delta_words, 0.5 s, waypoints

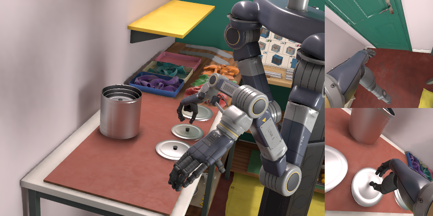R 187 832 1695, 0 100 0, -87 0 49, 27, tips 15 26 125, 23 67 125, 6 67 126, -10 40 66, -22 39 60. L 147 609 906, 0 100 0, 86 0 50, 96, tips 15 29 113, 21 -123 113, 4 -123 114, -13 -124 111, -29 -119 91. Base. Camera 910, 4 42 91, 100 -9 0

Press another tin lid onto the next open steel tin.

R right 9 down 24 away 1 tipaway 0 open 1t500500500r500500499l500500500 L right 0t499500500i500500500m500500500r500500500l500499499 B500500500
